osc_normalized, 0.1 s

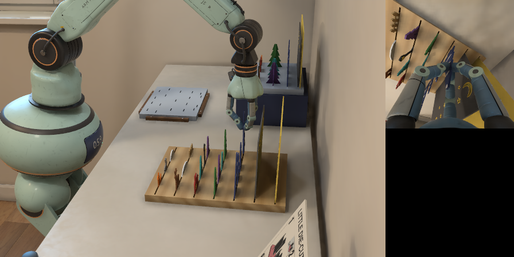R 537 -77 121, 0 0 -100, 100 -1 0, 0, tips 0 -8 146, 5 5 145, -5 5 145. Base. Camera 629 -1349 712, -17 89 -43, 98 17 -3

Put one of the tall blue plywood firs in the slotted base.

[-0.005, 0.022, 0.059, 0.000, 0.000, 0.000, 0.62, 0.000, 0.000, 0.000, 0.000, 0.000, 0.000, 0.000, 0.000, 0.000, 0.000, 0.000, 0.000]
